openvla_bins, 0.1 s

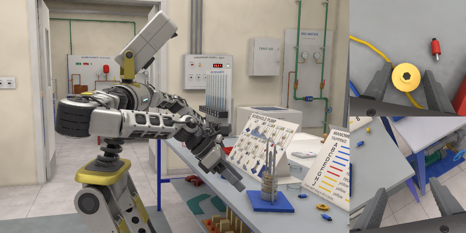R 175 178 850, 71 70 1, -12 14 -98, 65. L 290 197 2002, 47 62 63, 75 10 -65, 48. Base. Camera 476, 1 -99 -13

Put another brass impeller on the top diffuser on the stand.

128 128 128 128 128 128 151 128 128 128 128 128 128 76 128 128 128
